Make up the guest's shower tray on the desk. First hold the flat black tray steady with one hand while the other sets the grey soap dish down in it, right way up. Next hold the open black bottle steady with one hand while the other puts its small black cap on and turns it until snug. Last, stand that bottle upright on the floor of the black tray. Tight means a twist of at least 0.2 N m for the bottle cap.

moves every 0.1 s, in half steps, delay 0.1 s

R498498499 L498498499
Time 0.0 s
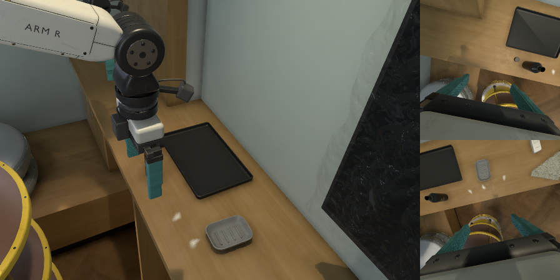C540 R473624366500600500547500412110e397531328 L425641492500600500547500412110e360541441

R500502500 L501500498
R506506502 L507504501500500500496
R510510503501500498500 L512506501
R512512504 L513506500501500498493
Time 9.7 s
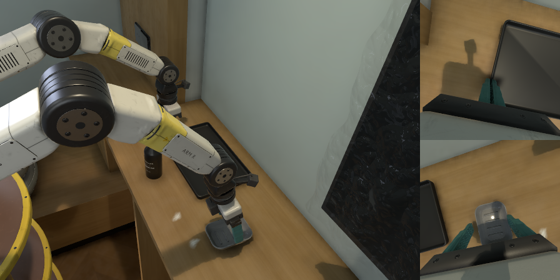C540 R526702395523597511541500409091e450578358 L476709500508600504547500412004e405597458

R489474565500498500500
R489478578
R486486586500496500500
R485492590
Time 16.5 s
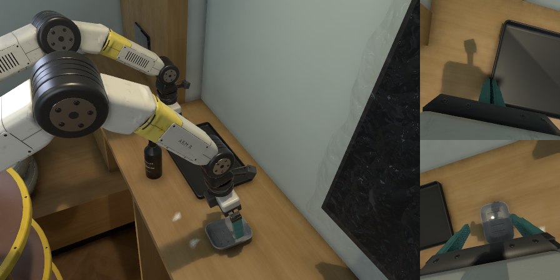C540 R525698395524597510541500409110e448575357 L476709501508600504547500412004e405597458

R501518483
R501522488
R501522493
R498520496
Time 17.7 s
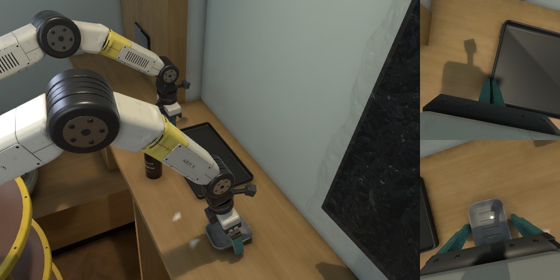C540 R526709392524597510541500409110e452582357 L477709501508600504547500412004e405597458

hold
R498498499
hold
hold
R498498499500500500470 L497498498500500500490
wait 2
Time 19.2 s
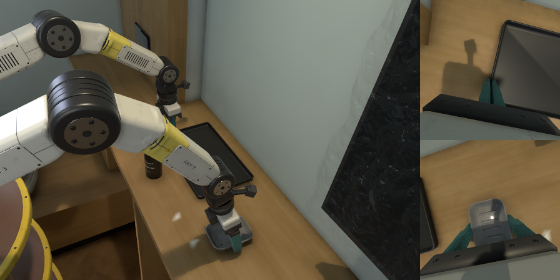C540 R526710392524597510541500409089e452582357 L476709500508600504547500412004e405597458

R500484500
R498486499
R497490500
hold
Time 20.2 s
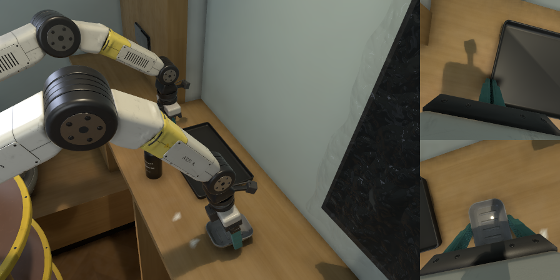C540 R526707392524597510541500409089e451580357 L476709500508600504547500412003e405597458

R498490503
R496488502
R496486505
R498486506
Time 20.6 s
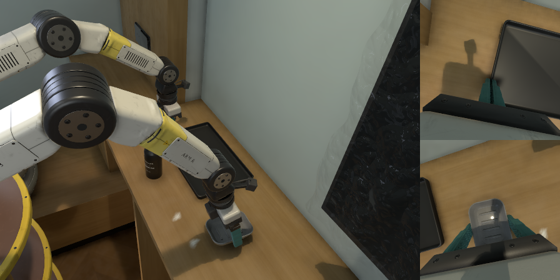C540 R526705393524597510541500409089e450579358 L476709500508600504547500412003e405597458

R497486510
R497484513
R495484516
R494486521
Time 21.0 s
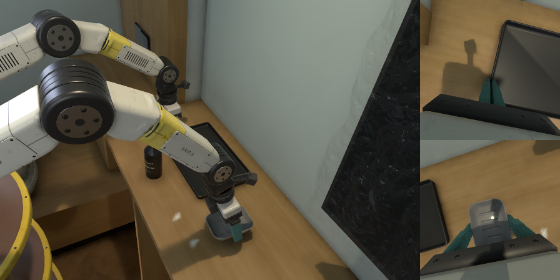C540 R525702396524597510541500409089e449578359 L476709500508600504547500412003e405597458

R493488528500498500500
R492488537
R490486548
R490484558501498498500
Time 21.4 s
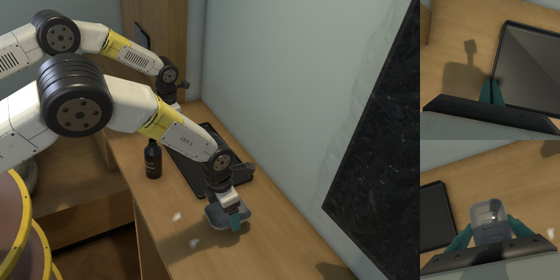C540 R524700403523597510542500409089e448578362 L476709500508600504547500412003e405597458

R489488565
R489492573500498500500
R487496581500496500500
R486496586
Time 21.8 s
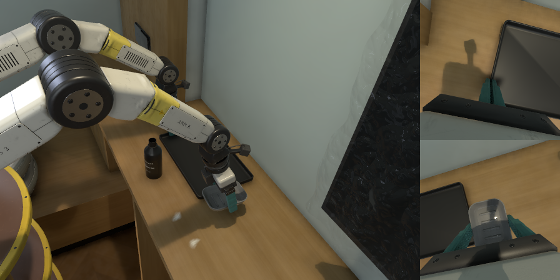C540 R522698421523597511544500410089e445582373 L476709501508600505547500412003e405597458

R485498590501498498500
R483498593501496498500
R484500589
R487504579500498500500
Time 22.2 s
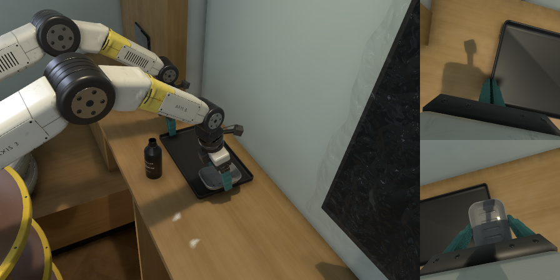C540 R519698441523597511546499411089e442590384 L476709501509600505547500412004e405597458

R489508560502498501500
R491508541503498500500 L498498499
R495512526501498498500
R495518519
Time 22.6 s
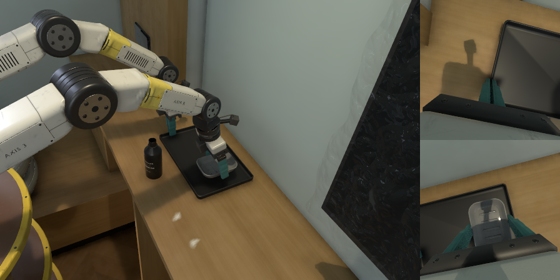C540 R517701452523597512547500412089e441598390 L476709501509600504547500412003e405597458

R497522510
R496520505
R497516500
R497512498
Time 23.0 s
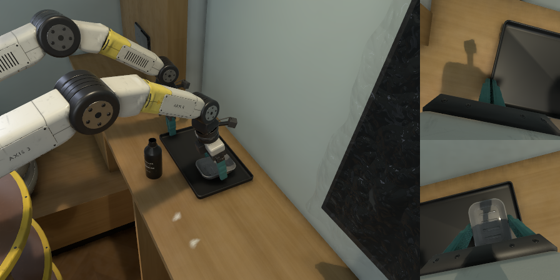C540 R517706454523597512547500412089e441602392 L476709501509600505547500412004e405597458

R497506498
R498502499
R498502499
R498502496
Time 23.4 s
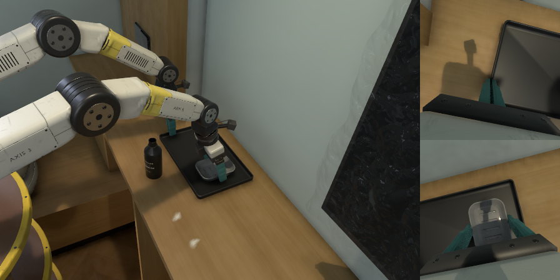C540 R517708454523597512547500412089e441604392 L476709501509600505547500412004e405597458

R498500496
R500500497
R498500499
hold
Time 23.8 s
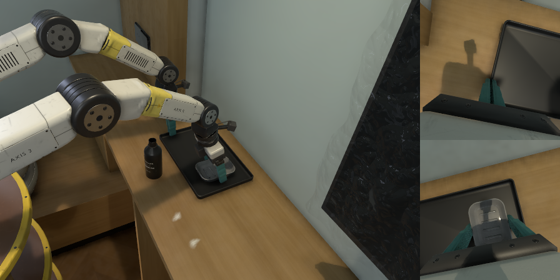C540 R517708453523597512547500412089e441604392 L476709501509600505547500412003e405597458

hold
hold
R498498499500500500521
hold
R498498496
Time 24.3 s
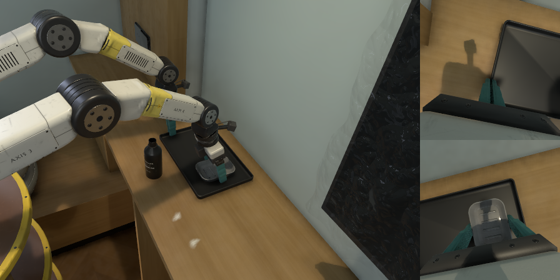C540 R517709454523597512547500412089e441604392 L476709501509600505547500412004e405597458

R498498496
hold
hold
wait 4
R498498496
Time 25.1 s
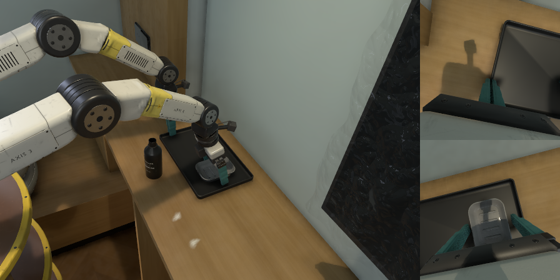C540 R517709453523597512547500412110e441604392 L477709501509600505547500412004e405597458

hold
hold
R497498498
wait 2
R497492498
R495484496
R494474495
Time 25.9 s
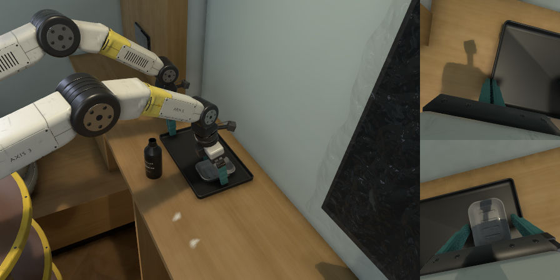C540 R517707453523597512547500412110e441603392 L477709501509599505547500412004e404597458

R492466494
R491462493
R491464493
R492474494
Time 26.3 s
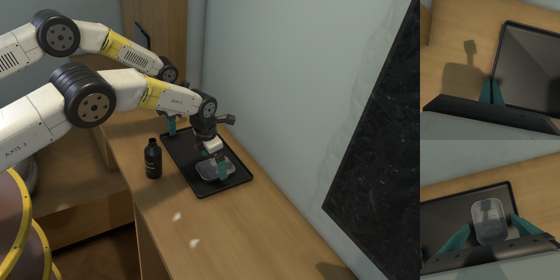C540 R515701452523597512547500412110e440597391 L477709501509599505547500412004e404597458

R494484495
hold
R498496496
hold
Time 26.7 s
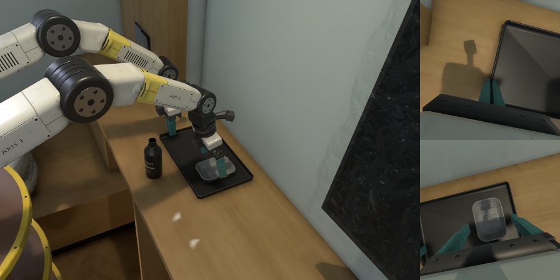C540 R515698452523597512547500412110e439594390 L477709501509599505547500412004e404597458

hold
L497498498499500502526
hold
hold
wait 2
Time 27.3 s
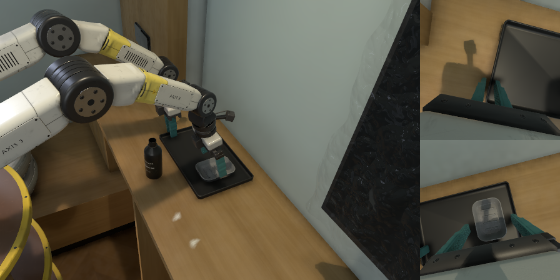C540 R515698452523597512547500412110e439593390 L476709501509600504547500412030e404597458

hold
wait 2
R497494490501498498500 L497490498500498500500
R495490483502494497500 L495482496500496500503
R496488479502494497500 L497476495500496500500
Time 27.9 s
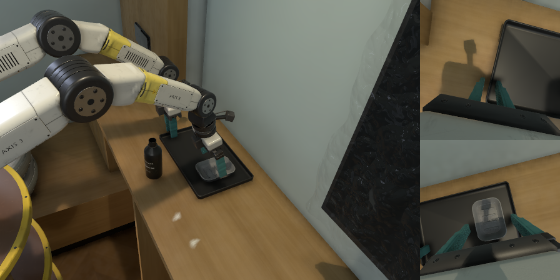C540 R514697451523596513548500412110e439590389 L476708501508600504548500412030e404596458

R496490479502494497500 L497478495500496503504
R496492479504494495500 L498478496500496503500
R496490476504494495500 L498478496500496500505
R493488474504494495500 L494480495500494500500
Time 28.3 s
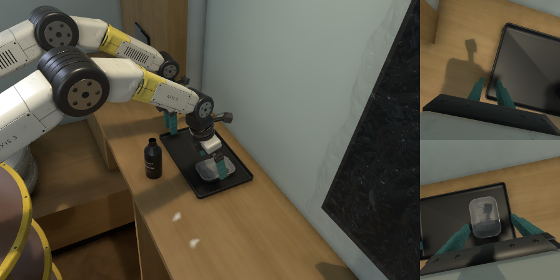C540 R514696447525595516552500414110e439586386 L476704500507600504551500414033e404594457

R493488474504492495500 L492482494499492502500
R492486471505492494500 L493484492499486502500
R492486468505492494500 L496484492499478502505
R486486469505490494500 L494486488499474502500
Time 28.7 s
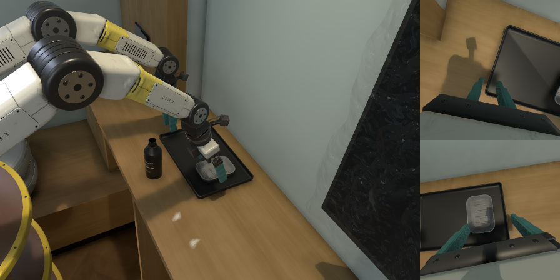C540 R512693441529593521557501418110e438576379 L475700499506600504558500419040e404590455

R483488469505490494500 L491486485498472499503
R482488471506488492500 L488486483498470499500
R478488473507486491500 L488486480499468502503
R473492473507486491500 L489486476499468502500
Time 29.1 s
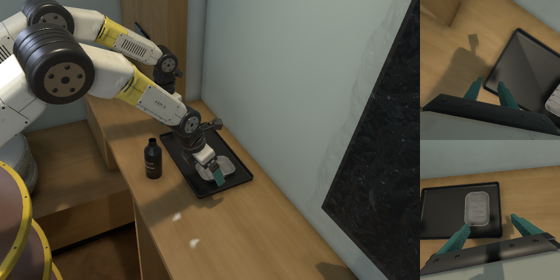C540 R509691434532591527564500423110e437569371 L473697496505600504575499434046e404585452

R464494477510484490500 L487486475499466502503
R457494477513480490500 L485486470497464500500
R454494474516478490500 L483490469497464500503
R450494476517476488500 L486490469499464502500
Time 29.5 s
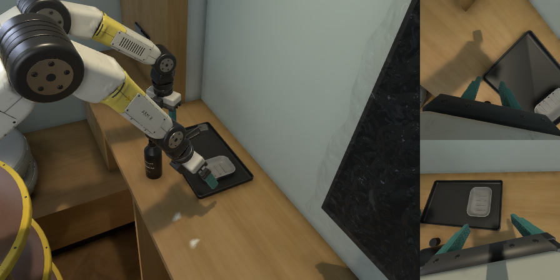C540 R501690429535585539574501433110e438563360 L470695490503600503590499456052e404580447

R449496478517476488500 L488492470498462503503
R449496478519476489500 L487494472497462500500
R449494478519476489500 L487496475497464500500
R455494480517476488500 L489496476499466502500
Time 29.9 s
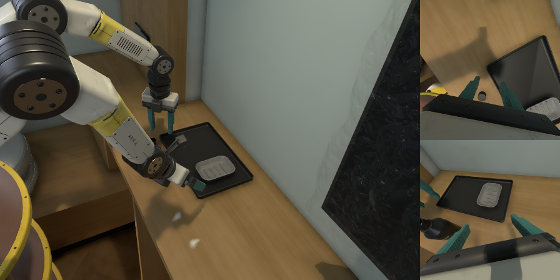C540 R490689424534576556585501447110e442562346 L468694484501600502599499484055e405576442

R460496486519476489500 L491500475499468502500
R463496492519478492500e528528448 L490500477498468499500
R467496497517480495500e523528457 L490500480498468499500
R465498506515482497500e525532461 L488500483500470500500
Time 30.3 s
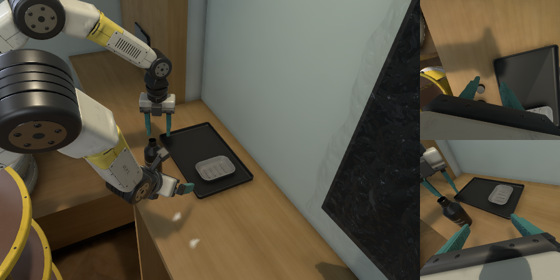C540 R482688422528565571593500463110e446566335 L466694479501600501600499509055e405574438

R470502509515484497500e526536467 L489500481500472500500
R469502514512484497500e524536476 L492500481500474500500
R469504517512486497500 L494502482498474499500
R470502519512486497500 L492502481498476499500
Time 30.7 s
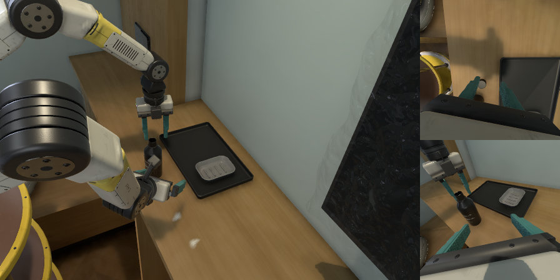C540 R476688424521558579596501473110e450571330 L465694476500600501596499528055e406572435

R471502521510488497500 L492502484500478500500
R474502520510488497500 L492502484500480500500
R478502521510490497500 L496504486500480500500
R482504519508492499500 L494504488500480500500
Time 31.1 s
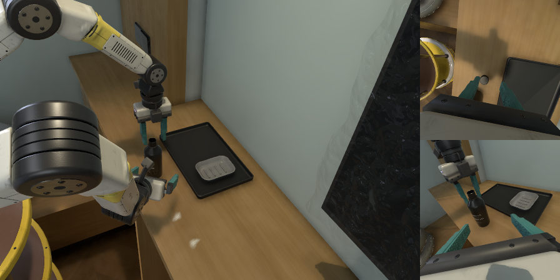C540 R470689429514550586599501483110e454579328 L463695472500600501589499546055e407571431

R484504518507492498500 L494504488498482499500
R485504516507492498500 L496504486498484499500
R485502516506492499500 L496504489500484500500
R486502514506492499500 L495504491500484500500
